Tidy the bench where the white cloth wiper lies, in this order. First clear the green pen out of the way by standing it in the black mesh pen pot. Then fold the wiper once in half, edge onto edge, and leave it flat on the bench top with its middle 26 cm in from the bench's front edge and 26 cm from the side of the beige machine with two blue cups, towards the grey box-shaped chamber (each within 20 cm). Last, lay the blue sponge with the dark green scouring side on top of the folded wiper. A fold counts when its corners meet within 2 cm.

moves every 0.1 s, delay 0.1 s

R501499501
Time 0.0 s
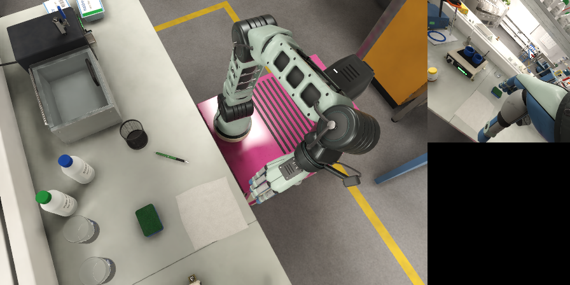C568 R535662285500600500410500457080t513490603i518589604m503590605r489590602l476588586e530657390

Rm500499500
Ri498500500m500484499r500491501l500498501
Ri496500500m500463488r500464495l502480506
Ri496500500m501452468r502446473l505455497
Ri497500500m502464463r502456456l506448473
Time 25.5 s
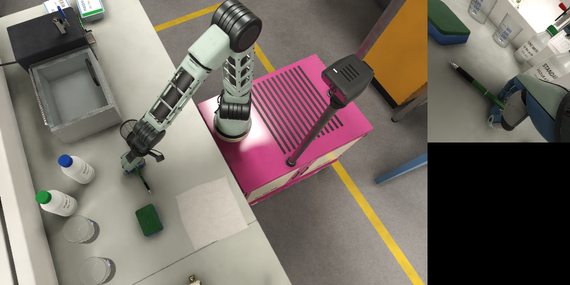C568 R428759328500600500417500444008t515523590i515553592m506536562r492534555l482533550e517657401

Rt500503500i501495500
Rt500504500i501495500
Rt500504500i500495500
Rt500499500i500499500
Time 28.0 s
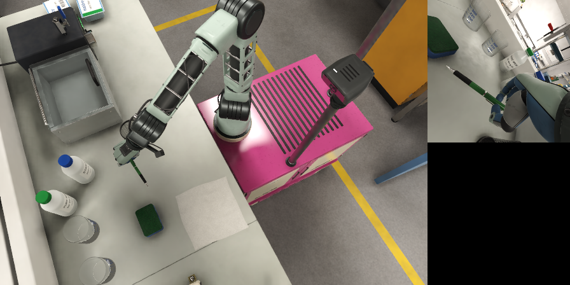C568 R428732331486597520418500443002t515526590i516546591m506537554r492535549l482534544e520657413

R494462530516499512500
R492466537518499513500e504503523
R491468540518500513500
R491469539518500513500
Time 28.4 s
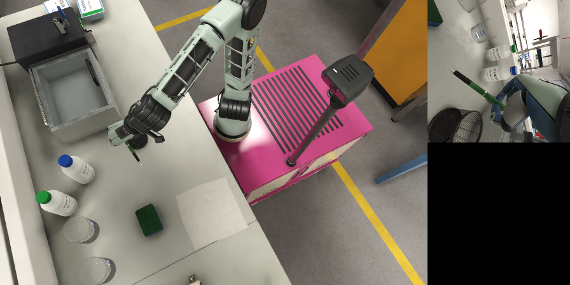C568 R424716346470585543418500443002t515526590i516546591m506537554r492535549l482534544e523658422

R492473539519499514500
R493478537519499514500
R496485530517500513500
R498492524515500512500
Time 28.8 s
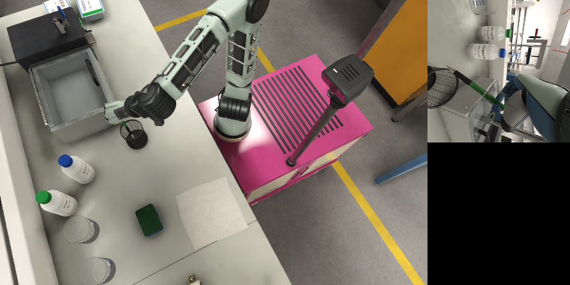C568 R420705363455563563418500442002t515526590i516546591m506537554r492535549l482534544e526659430

R499497516512500508500
R500500509508500505500e500501504
R501500504
R501499501501500501500
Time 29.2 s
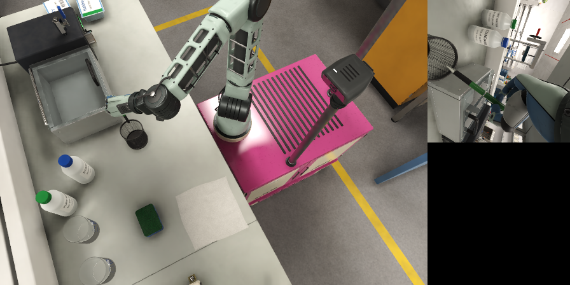C568 R419703369449547572419500442002t515526590i516546591m506537554r492535549l482534544e528660432

hold
hold
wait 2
R503503498501500501500
R505508496
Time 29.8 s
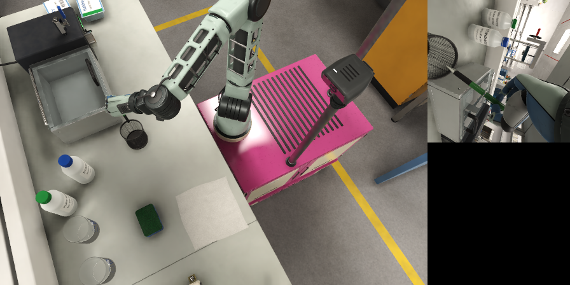C568 R420704369449546572419500442002t515526590i516546591m506537554r492535549l482534544e528660432

R507514492503500503500
R508520490505500504500
R509525489505500504500
R510527489504500503500
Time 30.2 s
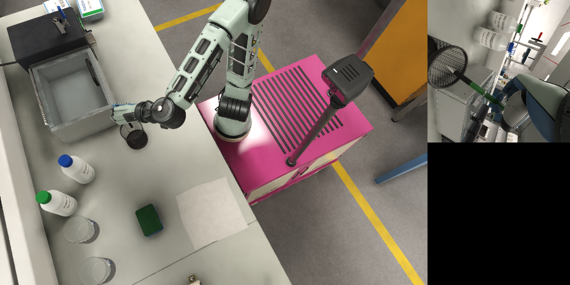C568 R423712365447539575419500442002t515526590i516546591m506537554r492535549l482534544e527658426

R508526491503500502500
R505524495
R503522497
R502517498
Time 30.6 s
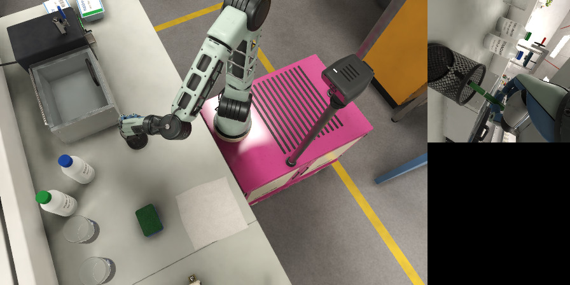C568 R425722363446536576419500442002t515526590i516546591m506537554r492535549l482534544e526657421

R502512499
R501507500
R501503500
hold
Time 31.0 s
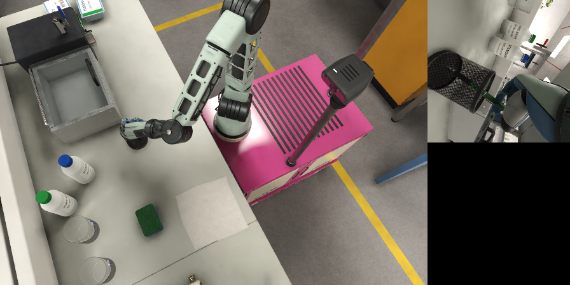C568 R425727362446537576419500442002t515526590i516546591m506537554r492535549l482534544e525657417

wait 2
R501499500500500501500t500502499i500499500
Rt500499500i500499500
Rt500498500i500501500
Rt500497500i500503500
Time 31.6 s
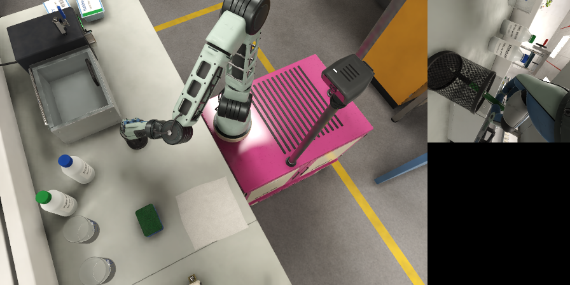C568 R425727362446536576419499442003t515526591i516546592m506537554r492535549l482534544e525657417

Rt500496500i499505500
Rt500494500i499510500m500500502r500500502l500500501
Rt500498500m500499505r500500503l501498502
Rm500500505r500500503l500499504
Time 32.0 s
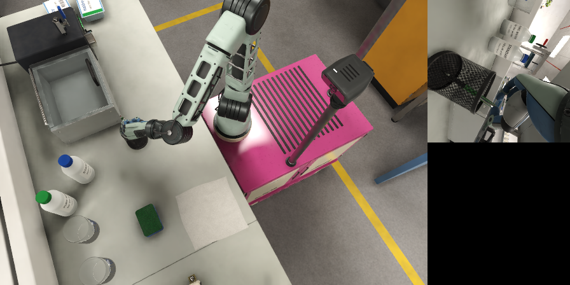C568 R425727362446536576419499442010t515521591i515551592m506537554r492535549l482534544e525657417

Rt500502500m499500505r500500503
Rm499500504l500500503
R501496500500500499500r500500502l500500502
R502491499498500498500
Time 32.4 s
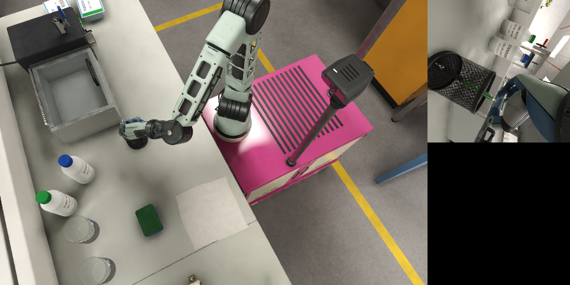C568 R425727362446536576419500442012t515522591i515557592m505537561r492535553l482533548e525657417

R503483497495500497500r500500501l500500501
R505474495492500494500r500499501
R505467494490499492500e502504525
R505466494490499492500
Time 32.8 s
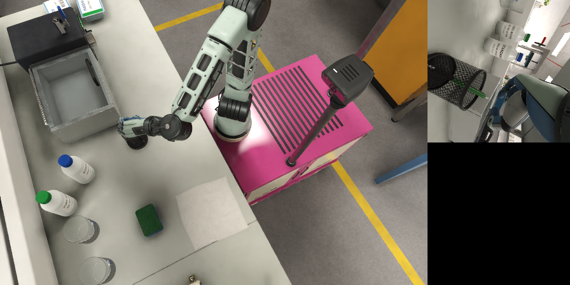C568 R426721361448544573419500442012t515522591i515557592m505537562r492535554l482533549e526658422

R505471495492500494500r500500501
R504480497494500496500
R503488498496500498500
hold
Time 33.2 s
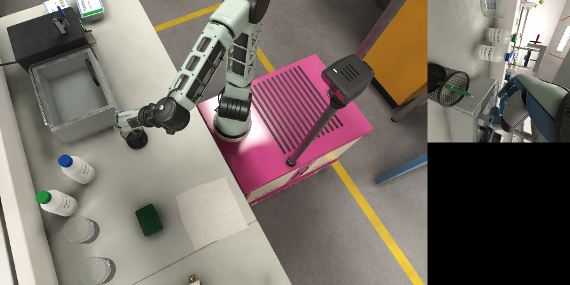C568 R428709358452558566419500441012t515522591i515557592m505537562r492534555l482533550e527659430

R501498500500500500500
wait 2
Rt500500501i499501502m500500501
Rt500495507i499508508m500501510r500500503l501500501
Rt500483513i499519513m499510528r499501521l501498512
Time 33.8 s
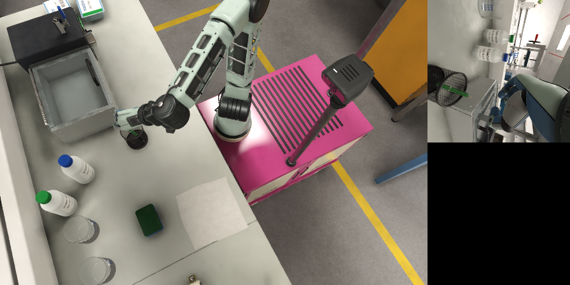C568 R428708358453559565419500441013t515522591i514558593m505537563r492534556l482533550e527659430

Rt500475512i502527510m498533539r497522542l499508532
Rt500473506i503521504m499550532r497545543l494535540
Rt498482501i504512500m499544516r498554525l493552525
Ri503505499m500522502r500534507l495543507
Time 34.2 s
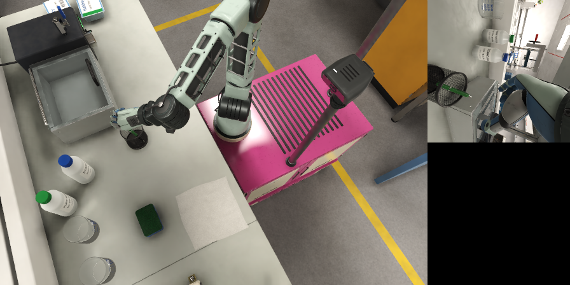C568 R428708358453559565419500441063t515498605i515584605m503564602r490551596l481539582e527659430

Rm500509499r501518498
Rl501509496
R503500499500500499500t500509501i500494500m500492500r500493499l501488503
R508502496499499498500t500516501i500490500m500487500r500489500
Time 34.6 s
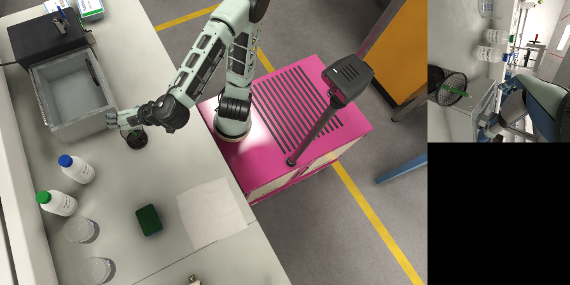C568 R428708358453559565419500441080t513490603i518586605m503589605r490589602l477583588e527659430

R517504491497497496500t500515501i500490500m500487500r500488500l500487503
R527505487494496494500t500512500i500490500m500488501r500488500l500493501
R536508482493494491500t500512500i500489500m500488500r500488500l500496500
R542510479492493489500t500506500i500489500m500489500r500489500e495504516
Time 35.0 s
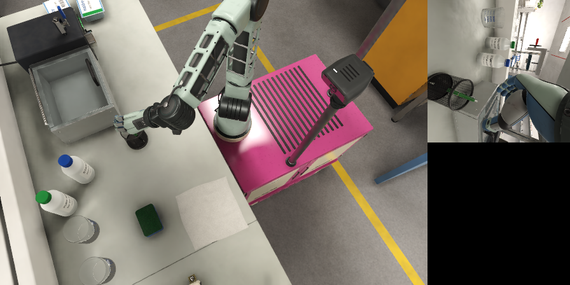C568 R437711353454566559422502438053t513507605i518573606m503572605r490573602l477568592e527660434

R545511477491493489500t500504500i500496500m500495500r500495500e493504515
R546511477491493489500t500499500i500499500m501500500r500497500
R546511477491492488500t500508499i500496499m500498499
R545511477491492488500t500502500i500497500m500499500
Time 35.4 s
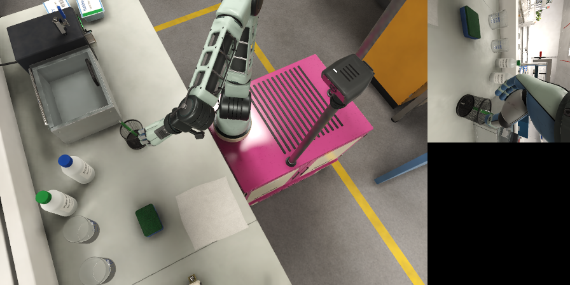C568 R453716343459579546429504430040t513512605i518566606m503565605r490565602l477566592e525661438

R545511477491493488500t500509499i500495500m500497500
R546512476490493488500t500499500i500501500m500500501e491502505
R546512476490492488500i500501500e490501504
R545512477491492488500e491501501
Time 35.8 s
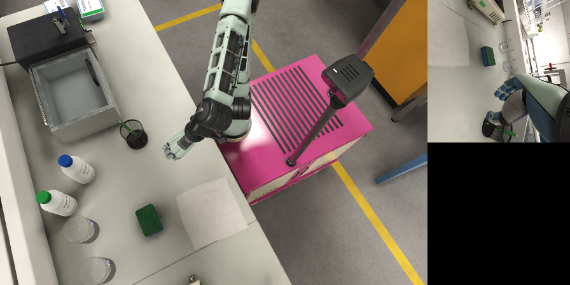C568 R475722330471591528440505420032t513518604i518563605m504563605r490564602l477566592e522662441

R545512477491492488500e492500498
R545512477491493488500e493499496
R544514477491493488500e494499494
R540516479491493489500e495498493
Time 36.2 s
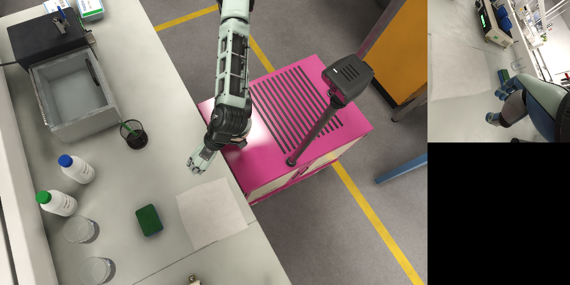C568 R495728319485598512450503413035t513516604i518564605m503564606r490564602l477566592e519662440

R532521483493494491500
R523527488494495493500
R514531493495496494500
R506532498497498496500
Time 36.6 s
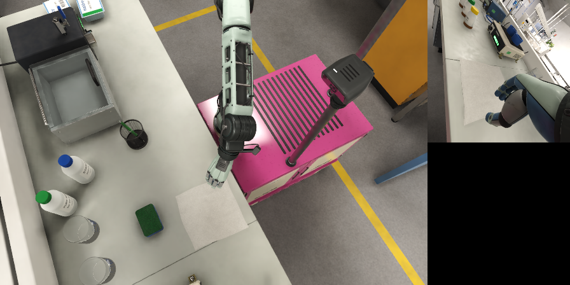C568 R507737312495600502457500410035t513516604i518564605m503564606r490564602l477566592e519661436

R502527500499499498500
R501518501499499499500
R501511500
R500504500
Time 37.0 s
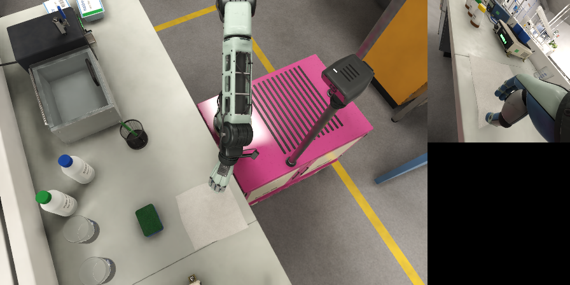C568 R509749312499600499459499409035t513515604i518564605m503564606r490564602l477566592e520660432

hold
hold
hold
R500501501
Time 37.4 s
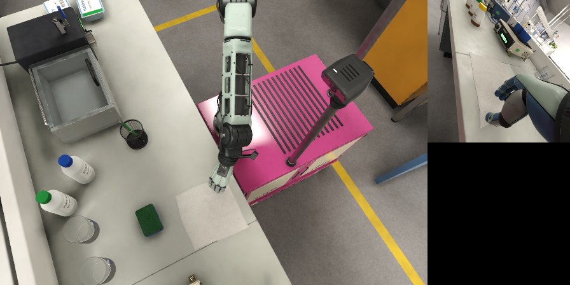C568 R509749311499600499460498409035t513515604i518564605m503564606r490564602l477566592e520660432

R500504502
R500509503
R500511503
R500509502
